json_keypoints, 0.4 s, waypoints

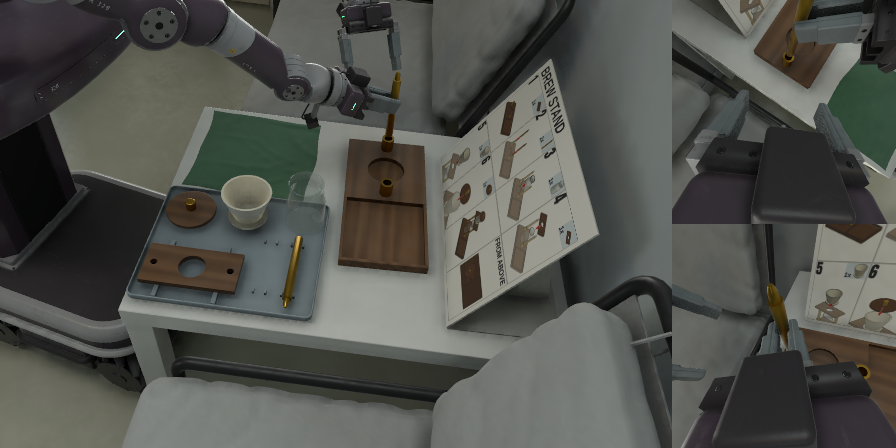R 561 302 139, 70 58 -41, 64 -77 1, 15. L 495 405 138, 39 -48 -79, -78 -63 0, 94. Base. Camera 743 -652 844, -18 65 -74, 94 34 6
{"right": {"points": [476.1, 232.9, 188.1, 549.3, 316.1, 138.7, 571.9, 288.9, 139.1]}, "left": {"points": [448.5, 462.5, 232.2, 450.2, 369.3, 137.6, 539.2, 440.5, 137.7]}, "base": [0.0, 0.0, 0.000]}

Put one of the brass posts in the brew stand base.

{"right": {"points": [476.2, 235.8, 181.6, 554.2, 313.4, 132.5, 567.3, 297.6, 132.8]}, "left": {"points": [448.2, 462.4, 232.1, 450.1, 369.3, 137.3, 539.1, 440.6, 137.7]}}
